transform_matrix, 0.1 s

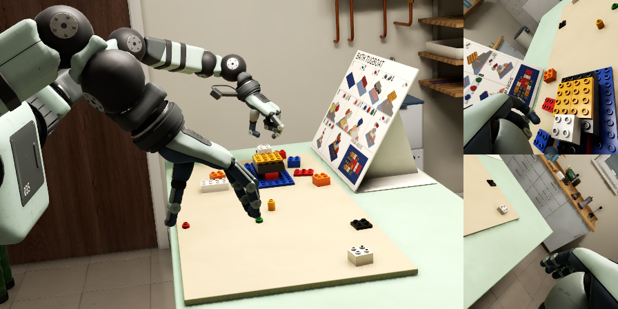R 463 -371 214, 0 0 -100, 98 21 0, 81, tips 13 -10 103, 18 89 104, 3 89 105, -11 90 102. L 583 442 92, -2 -3 -100, -81 58 -1, 22, tips 14 -15 90, 14 -63 91, 5 -37 56, -8 -35 50. Base. Camera 496 -1109 490, 0 96 -27, 100 -2 -8
right matrix: -0.208 0.978 -0.002 0.463 0.978 0.209 0.001 -0.371 0.001 -0.001 -1.000 0.214; gripper: 0.081; thumb: 0.013 -0.010 0.103; index: 0.018 0.089 0.104; middle: 0.003 0.089 0.105; ring: -0.011 0.090 0.102
left matrix: -0.583 -0.812 -0.017 0.583 -0.811 0.584 -0.034 0.442 0.038 -0.006 -0.999 0.092; gripper: 0.022; thumb: 0.014 -0.015 0.090; index: 0.014 -0.063 0.091; middle: 0.005 -0.037 0.056; ring: -0.008 -0.035 0.050
base: 0.000 0.000 0.000

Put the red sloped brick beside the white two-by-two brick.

right matrix: -0.208 0.978 -0.002 0.463 0.978 0.208 0.002 -0.371 0.003 -0.002 -1.000 0.213
left matrix: -0.449 -0.893 -0.009 0.591 -0.893 0.449 -0.029 0.459 0.030 -0.005 -1.000 0.088; gripper: 0.023; thumb: 0.013 -0.015 0.090; index: 0.013 -0.063 0.091; middle: 0.005 -0.037 0.061; ring: -0.008 -0.034 0.053
